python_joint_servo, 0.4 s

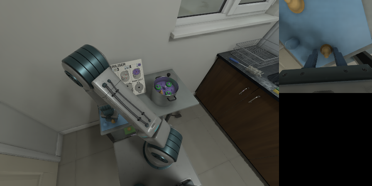R joints -44 41 -10 130 35 12 26, 364 215 28, 0 0 -100, -41 -91 0, 42. Torso joints 557. Base. Head -18 52. Camera -6 127 781, 58 -19 -79, -31 -95 0
arm.servo_j([-0.771, 0.720, -0.176, 2.263, 0.617, 0.202, 0.459])
arm.gripper.move(0.042)
torso.move(0.557)
base.move(0.000, 0.000, 0.000)
head.move(-0.316, 0.915)

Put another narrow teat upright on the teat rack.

arm.servo_j([-0.769, 0.724, -0.174, 2.259, 0.617, 0.201, 0.458])
arm.gripper.move(0.011)
head.move(-0.317, 0.915)
